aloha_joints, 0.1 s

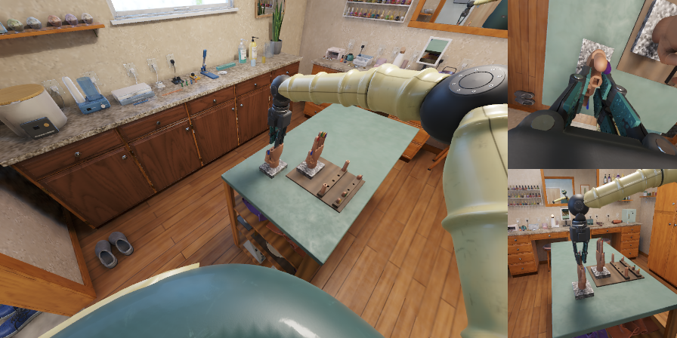R joints 112 -18 64 66 -57 -70 -100, 693 405 182, 2 2 -100, -11 -99 -2, 17. Torso joints 654. Base. Camera 111 52 684, 54 45 -71, 64 -77 0
[1.950, -0.309, 1.119, 1.153, -0.988, -1.220, -1.753, 0.15, 0.654, 0.000, 0.000, 0.000]

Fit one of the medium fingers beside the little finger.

[1.946, -0.310, 1.118, 1.150, -0.984, -1.227, -1.756, 0.09, 0.654, 0.000, 0.000, 0.000]
